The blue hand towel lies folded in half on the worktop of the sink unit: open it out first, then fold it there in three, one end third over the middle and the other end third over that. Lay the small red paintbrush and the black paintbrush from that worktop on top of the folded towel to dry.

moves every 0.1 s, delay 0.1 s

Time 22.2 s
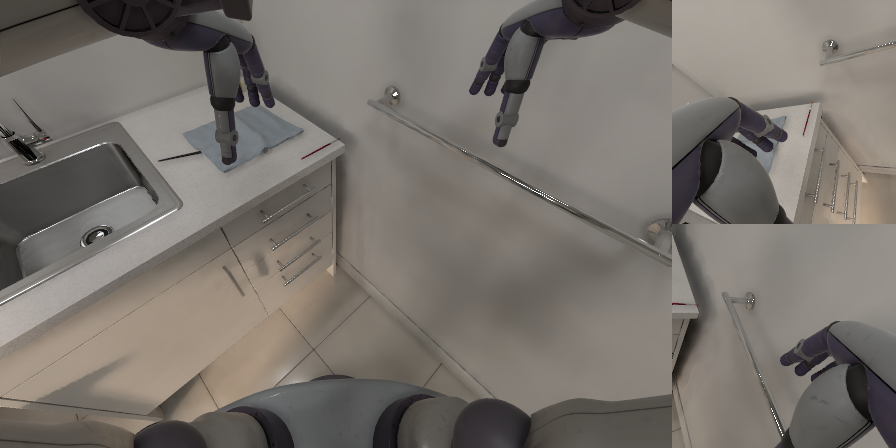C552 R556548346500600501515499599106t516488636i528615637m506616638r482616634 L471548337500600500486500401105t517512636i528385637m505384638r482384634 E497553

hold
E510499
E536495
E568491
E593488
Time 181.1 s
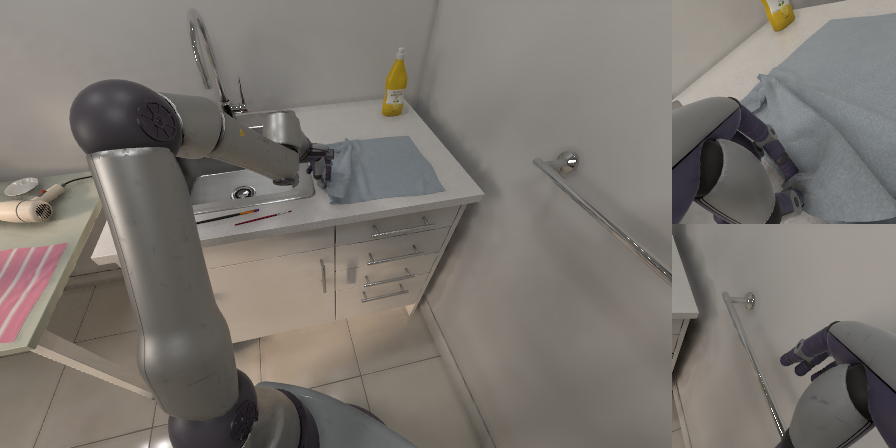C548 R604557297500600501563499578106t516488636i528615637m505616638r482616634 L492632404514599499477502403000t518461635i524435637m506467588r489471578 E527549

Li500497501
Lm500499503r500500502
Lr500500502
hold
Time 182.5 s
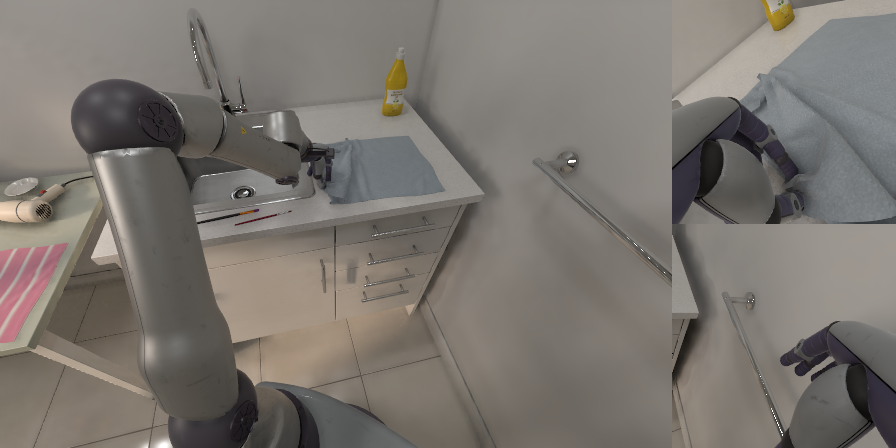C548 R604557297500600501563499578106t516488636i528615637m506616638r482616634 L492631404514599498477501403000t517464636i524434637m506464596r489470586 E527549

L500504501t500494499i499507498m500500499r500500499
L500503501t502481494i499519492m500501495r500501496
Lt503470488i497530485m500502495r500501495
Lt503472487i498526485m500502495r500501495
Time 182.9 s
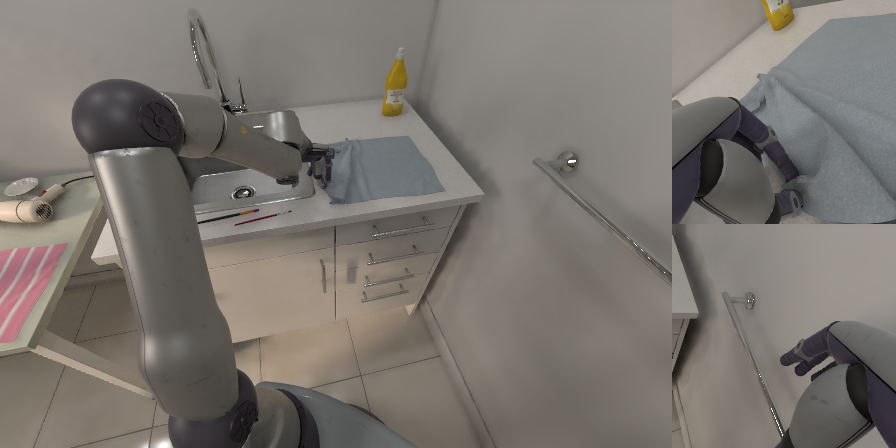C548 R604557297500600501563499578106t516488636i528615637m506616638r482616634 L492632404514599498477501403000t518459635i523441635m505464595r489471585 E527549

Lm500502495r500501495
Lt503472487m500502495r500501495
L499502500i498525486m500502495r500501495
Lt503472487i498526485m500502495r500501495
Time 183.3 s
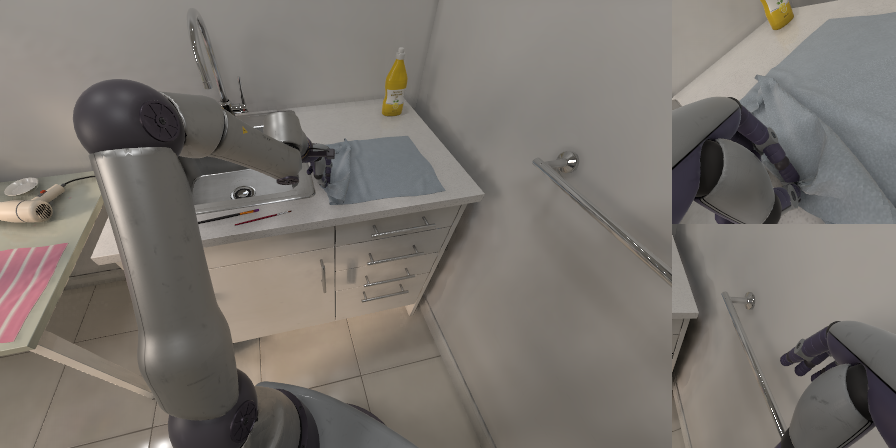C549 R604557297500600501563499578106t516488636i528615637m506616638r482616634 L492632404514599498477501403000t518456634i523442635m506465592r489472578 E527549

Li498527485m500502495r500500495
Lt504471486m500501495r500500496
Li498528484m500501495r500499497
Lt504470486m500501495
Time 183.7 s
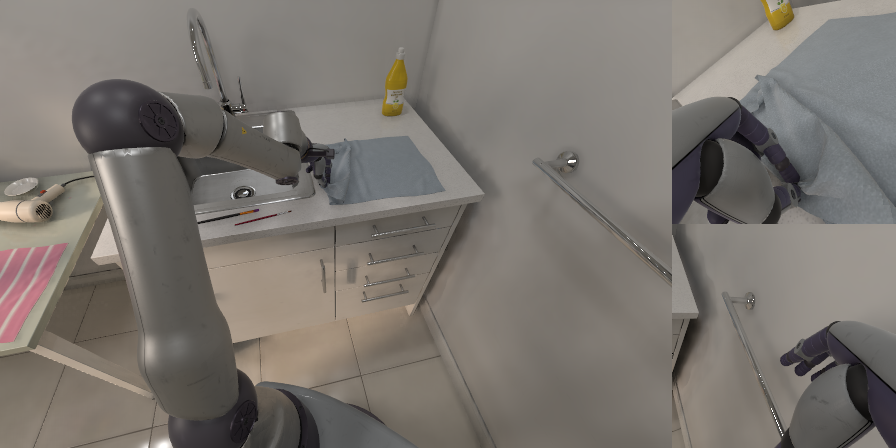C549 R604557297500600501563499578106t516488636i528615637m505616638r482616634 L492632404514599498477501403000t518456634i523443635m506466589r489472572 E527549

Lm500501495r500500499
L500503500i498528483m500501495
L500504500t504469485i498529483m500501495
Lm500501495
Lm500501495
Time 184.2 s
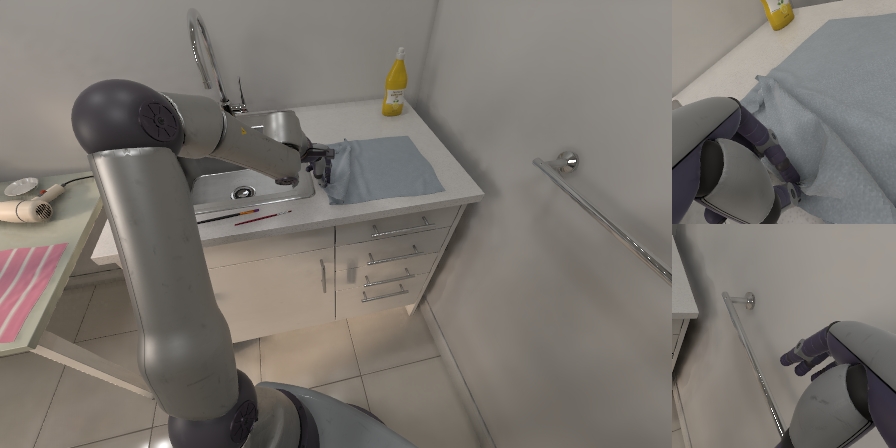C548 R604557297500600501563499578106t516488636i528615637m506616638r482616634 L492632404514599498477501403000t517456635i523443636m506467583r489472570 E527549

hold
Li498529482
L500500500500500500500
hold
L500500501499500501500
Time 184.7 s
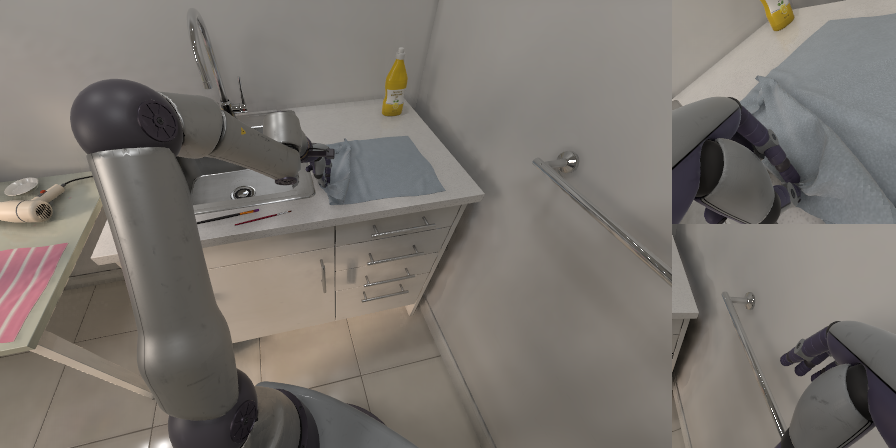C549 R604557297500600501563499578106t516488636i528615637m506616638r482616634 L492631404515599498477502403000t517456635i523443636m505468580r489472570 E527549

L501497501499499503500t503475489i498523487m500501498r500500499
L504491499500498505500
L506486497500497506500t502482493i499517492
L507484497501495507500t501487496i499512495
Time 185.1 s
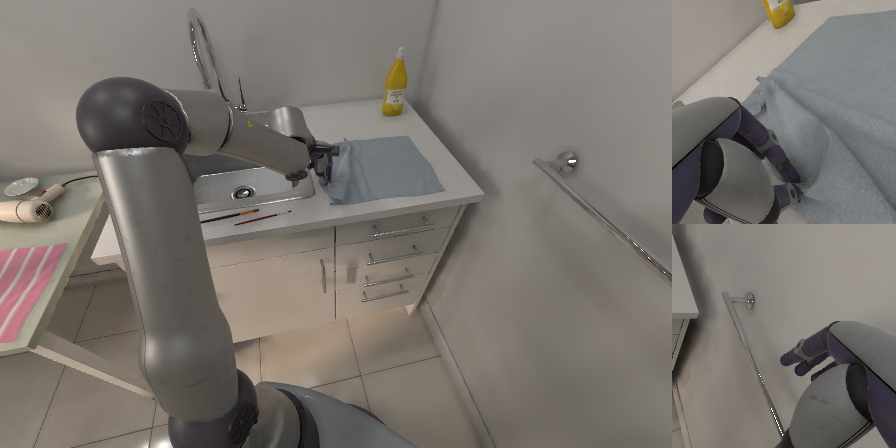C549 R604557297500600501563499578106t516488636i528615637m506616638r482616634 L493629404509600498479500402000t517456635i523443636m505468580r489472570 E527549

L506487497502495507500
L505490497502496506500m500500498
L503495499501497503500
hold
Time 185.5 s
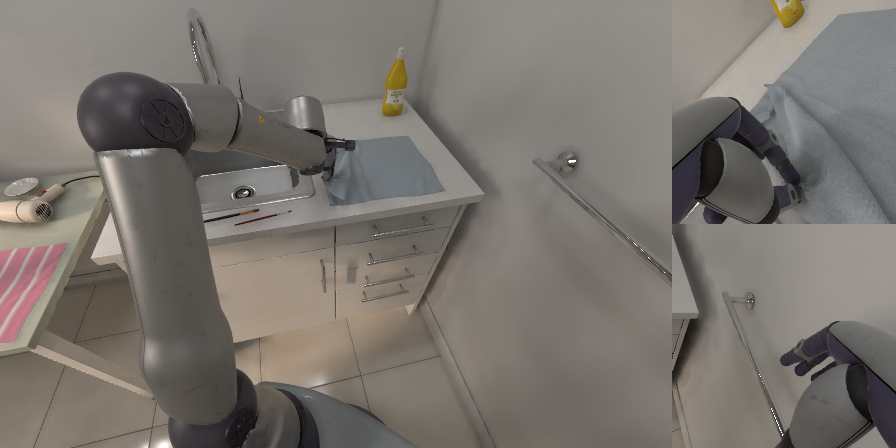C549 R604557297500600501563499578106t516488636i528615637m505616638r482616634 L495624403501600500486500401000t517456636i523442636m506468580r489472570 E527549

L500500500
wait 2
L502498499501499503500
L506495498501497506500
L511492497502496509500
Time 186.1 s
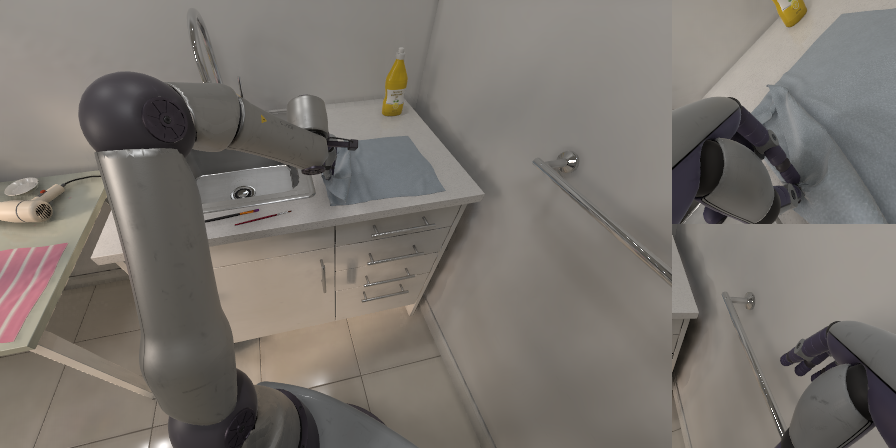C549 R604557297500600501563499578106t516488636i528615637m505616638r482616634 L495623403499600501487501401000t517456636i523442636m506468580r489472570 E527549

L514489497503494513500
L516487497504493515500
L517488497504492516500t502483493i499516492r500500501
L518490497504492516500t502479491i498520490
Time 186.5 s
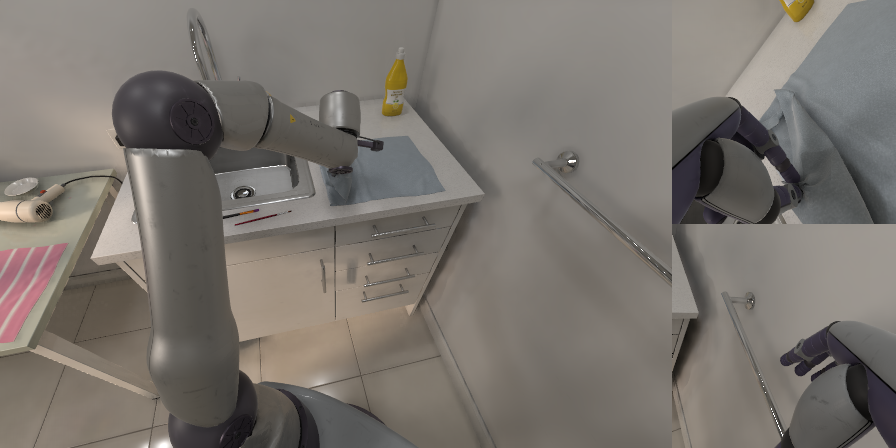C549 R604557297500600501563499578106t516488636i528615637m505616638r482616634 L500619402481598504495504400000t517456636i523442636m506468580r489472570 E527549

L520493496503492517500t503476489i498523488
L521496496502492517500t504473487i498526485
L523500497501492517500t504470485i498529483
L523503498501493517500t504468484i497530482
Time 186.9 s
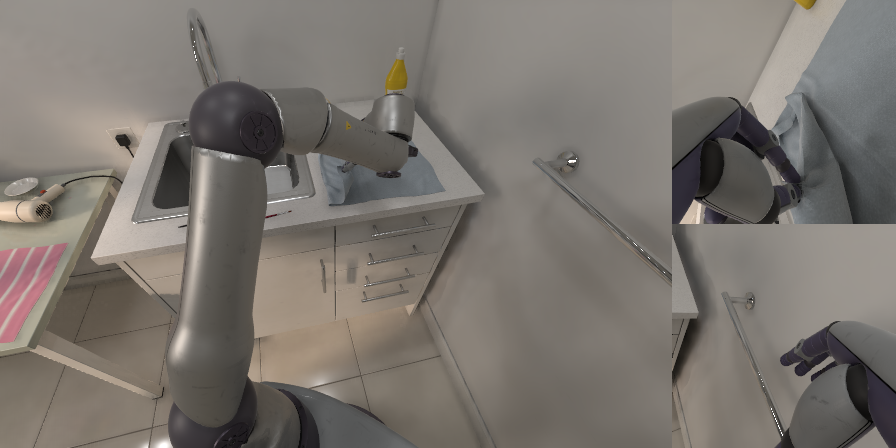C549 R604557297500600501563499578106t516488636i528615637m505616638r482616634 L508615400457590505506509401000t517456635i523443636m506468580r489472571 E527549

L525507498501493517500
L526511499501493517500i498531481
L526514499500494517500t505467483
L524516500500495515500
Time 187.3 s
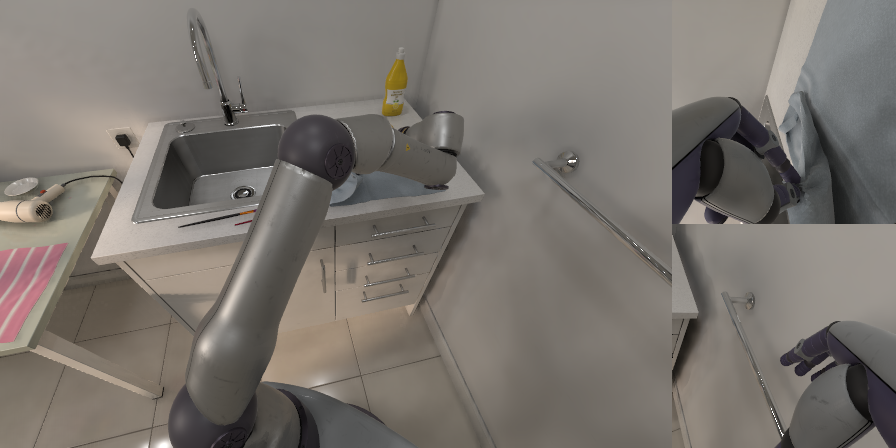C549 R604557297500600501563499578106t516488636i528615637m505616638r482616634 L517617399436577500515513402000t516456635i523443636m505468580r489472571 E527549

L522518500500495512500
L519517501499496510500
L517516501499497508500t505470485i498528483r500500499
L512513501500498506500t503477490i498522488
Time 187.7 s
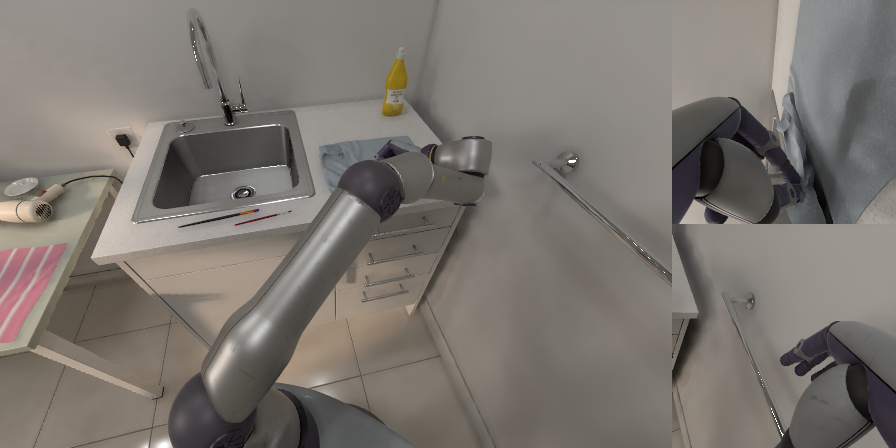C549 R604557297500600501563499578106t516488636i528615637m506616638r482616634 L527623399423563494520515403000t516456635i523443636m506468580r489472571 E527549

L508508500500499504500t502484494i499515493m500501497r500500498
L504504500t502486495i499513494m500501498r500500499
hold
Lr500500501
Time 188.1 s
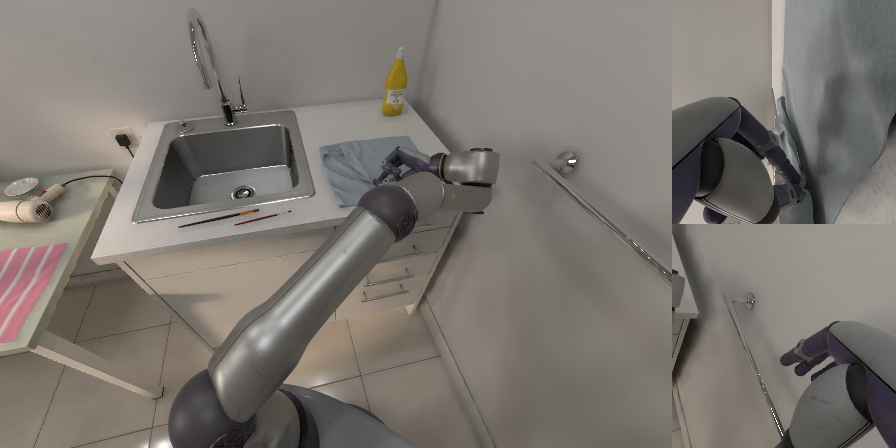C549 R604557297500600501563499578106t516488636i528615637m506616638r482616634 L530627399419559492521516403000t516456636i523443637m505468580r489473569 E527549

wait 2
L500501501
L501502501
L502503502m500500499
L502503503
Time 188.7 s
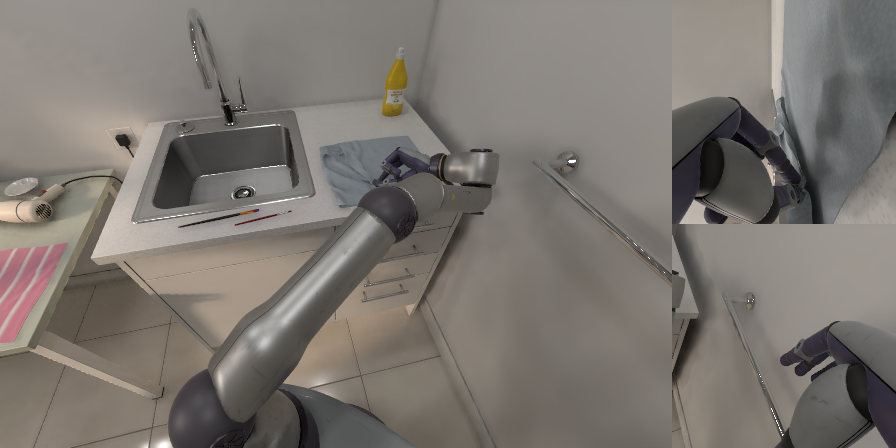C549 R604557297500600501563499578106t516488636i528615637m505616638r482616634 L530628399419559492521516403000t516456636i523443637m505468580r489473570 E527549

L501503503
L501502501
L501501500
hold
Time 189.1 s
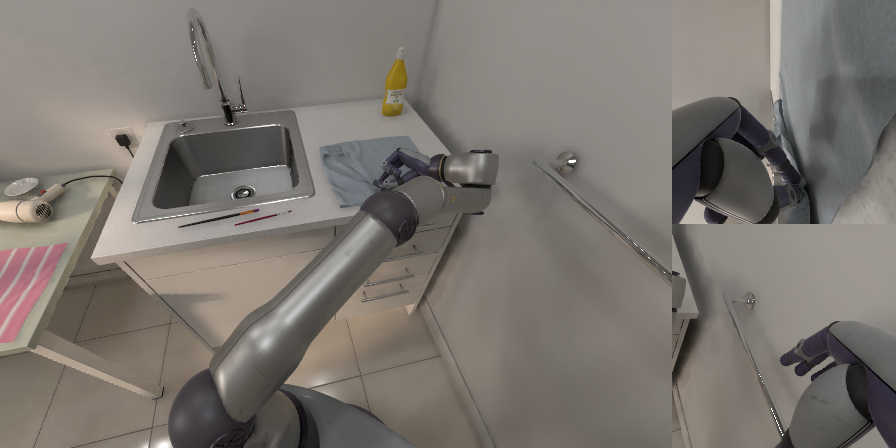C549 R604557297500600501563499578106t516488636i528615637m505616638r482616634 L531629400419558492521516403000t516456636i523443637m505467580r489473570 E527549

hold
Li499513494
Lt502492497i500507497m500500503r500500504
Lt501504500i501495500m500499507r500499510
Lt500512501i501487501m500498511r500498514
Lt500513501i501486501r500497514
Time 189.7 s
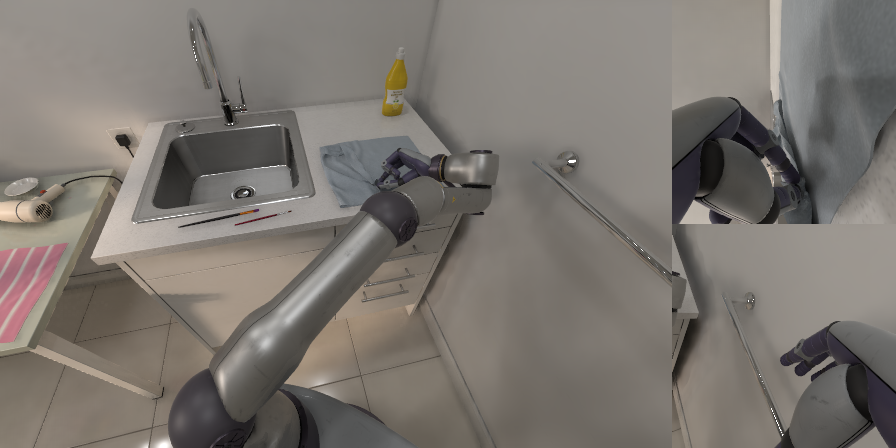C549 R604557297500600501563499578106t516488636i528615637m506616638r482616634 L531629400419559492521516403000t517458635i523441637m505467583r489472577 E527549

Lt500510501i501490501
Lm500498508
Lt500501500m500498508
hold
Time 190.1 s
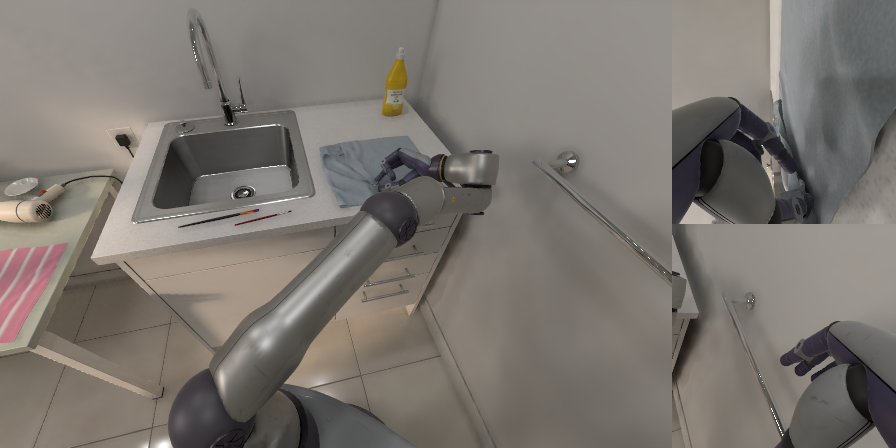C549 R604557297500600501563499578106t516488636i528615637m505616638r482616634 L531629400419559492521516403006t517469637i524428638m505465592r489470588 E527549

hold
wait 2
L503499501
L506498502501501499500
L509495502501501498500
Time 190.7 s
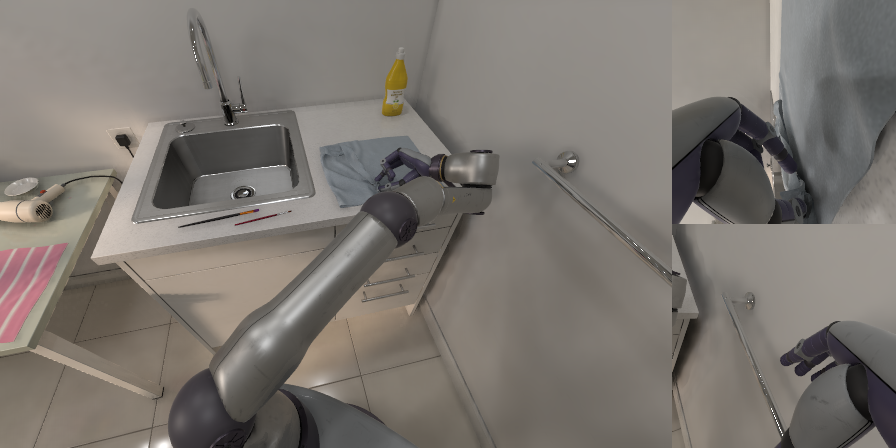C549 R604557297500600501563499578106t516488636i528615637m506616638r482616634 L532628400419559492521516403007t516469636i524428638m506463599r489470588 E527549

L510491503500501496500
L509487503500502493500
L505483503501502489500
L501483502502503486500
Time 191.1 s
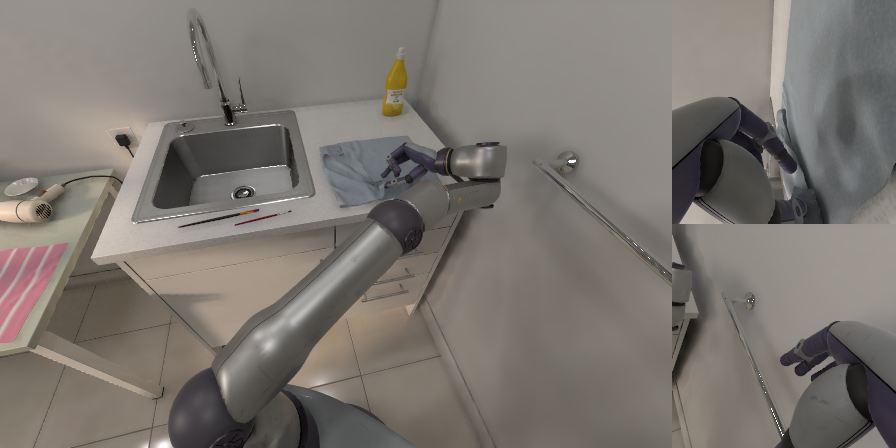C549 R604557297500600501563499578106t516488636i528615637m505616638r482616634 L536625401423564494520515403007t516469636i524428638m505463599r489470588 E527549

L497485500501503485500
L493486499501503484500
L491490498501503484500
L490491498500503485500
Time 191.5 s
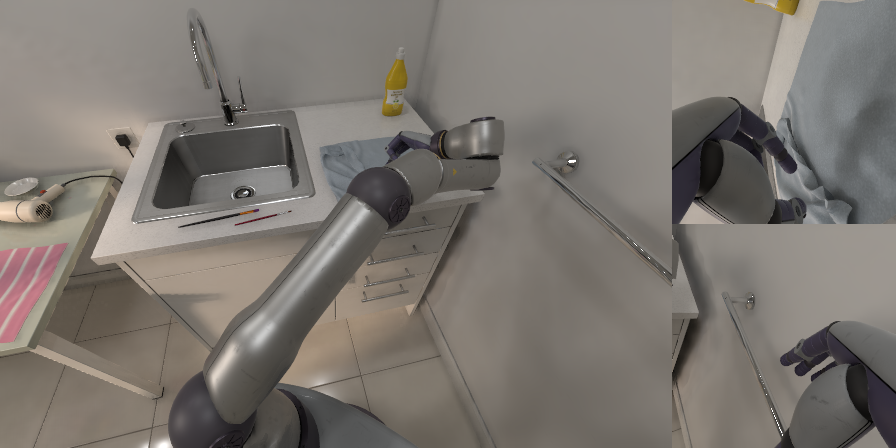C549 R604557297500600501563500578106t516488636i528615637m506616638r482616634 L535619402439579499519513403007t516469636i524428638m506463599r489470588 E527549

L491492498500503486500
L493494499500502489500
L495496499500501493500
hold
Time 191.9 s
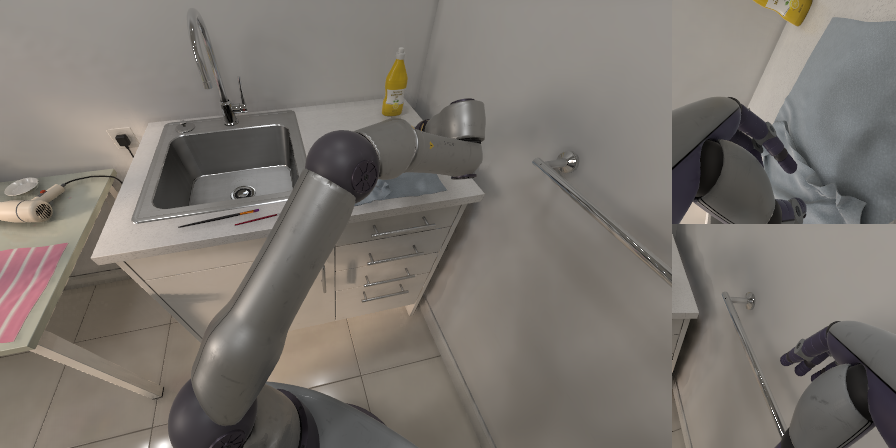C549 R604557297500600501563500578106t516488636i528615637m506616638r482616634 L532616401455589501517510402007t516469636i524428638m506463599r489470588 E527549

L499499500500500499500
L500500500
hold
Lt501500500
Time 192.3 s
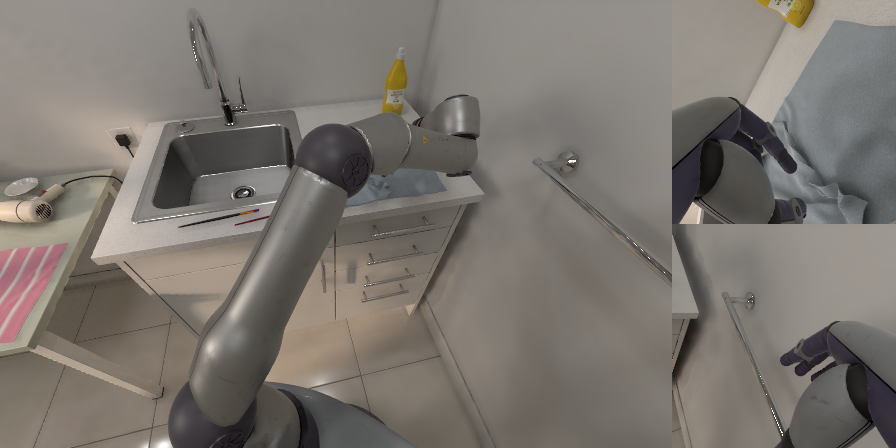C549 R604557297500600501563499578106t516488636i528615637m506616638r482616634 L532616401458591502517509402007t516469636i524428638m506463599r489470588 E527549

Lt516495500i501487502m500497507r500499502
Lt543474491i504459499m500471533r500492519
Lt554453475i507429480m500415540r496445546
Lt539438458i507432470m500385513r492400535
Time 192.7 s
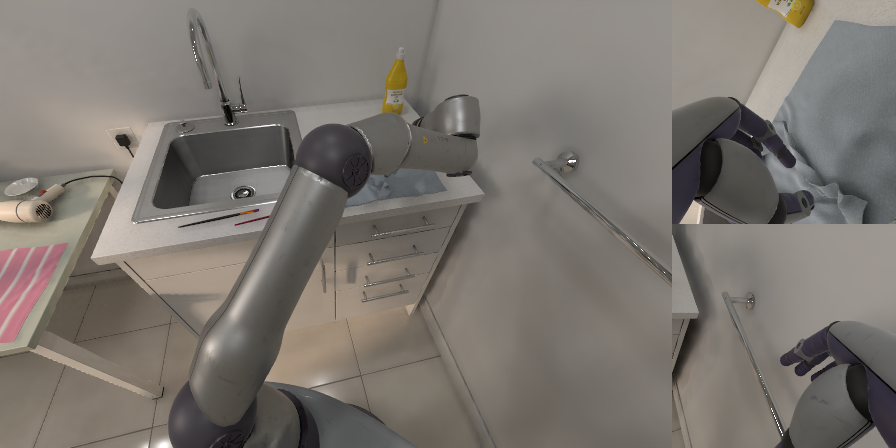C549 R604557297500600501563499578106t516488636i528615637m506616638r482616634 L532616401458591502517509402011t535463636i526413640m505458610r489468593 E527549

Lt504437451i505458474m500399481r490389502
Lt489460467i502482484
Lt492485487m500488491r497474486
Lt498501502i500502502m500509507r499494495
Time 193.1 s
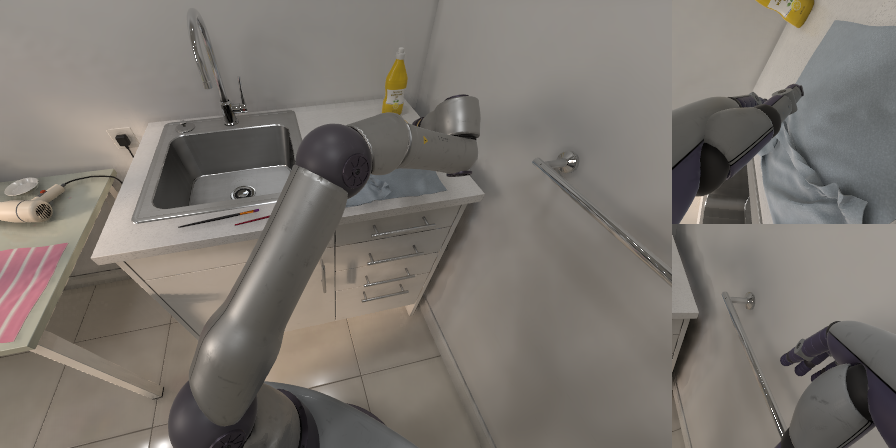C549 R604557297500600501563499578106t516488636i528615637m506616638r482616634 L532616401458591502517509402032t569391584i533346611m506337618r479354620 E527549

Lt497510513i498513513m500550526r502524515
Lt486516518i498520517m500607507r508580516
Lt475520517i497522517m500619464r510615480
Lt475517512m500583448r508597448
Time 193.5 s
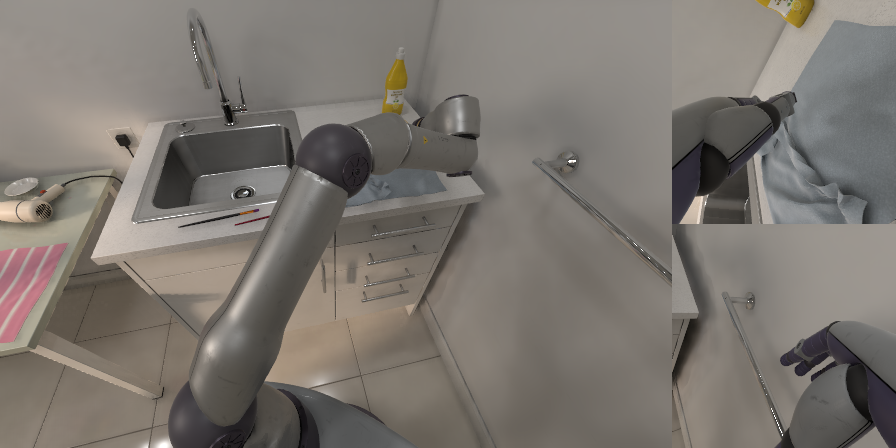C549 R604557297500600501563499578106t516488636i528615637m505616638r482616634 L532616401458591502517509402009t562397595i532356620m505388642r482378633 E527549

Lt483509503i499509505r503549446
Lt494504501i499508504r501512476
Lt498502499m500503490r500503490
L500500500500500499500r500501495
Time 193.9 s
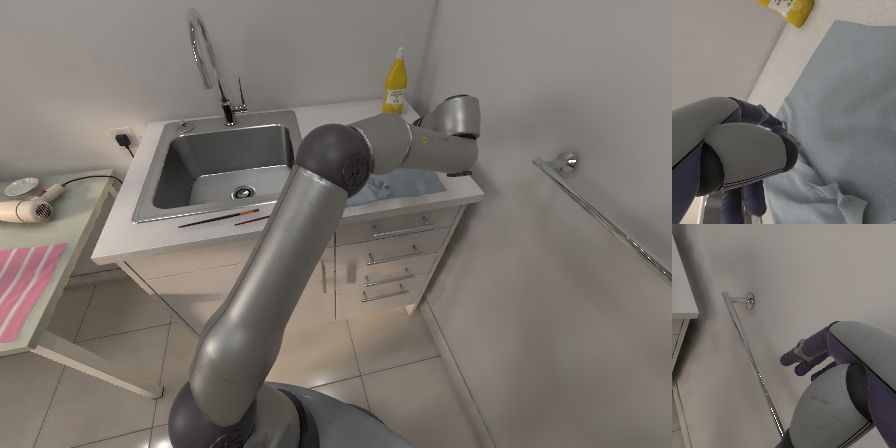C549 R604557297500600501563499578106t516488636i528615637m506616638r482616634 L532616401458591502517509402000t537413605i530372631m505471591r489475582 E527549

L498500497499501498500
L495500494497502496500m500500498
L492501490494503492500r500500499
L489501486491504489500
